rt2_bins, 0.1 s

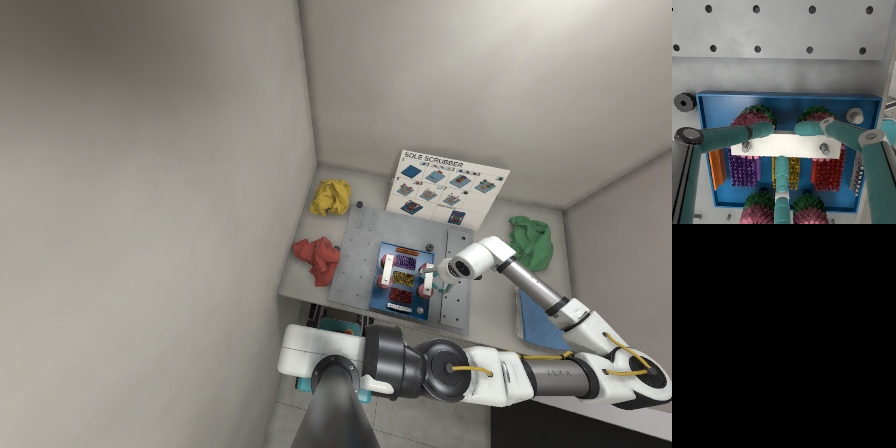R 316 -315 902, 4 6 -100, -83 55 0, 31, tips 0 -19 199, 16 10 199, -25 12 201. Base. Camera 43 -1 1911, 40 7 -91, 16 -99 -1

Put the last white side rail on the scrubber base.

0 128 128 128 128 128 128 231 128 128 128 128 128 128 128 128 128 128 128 128
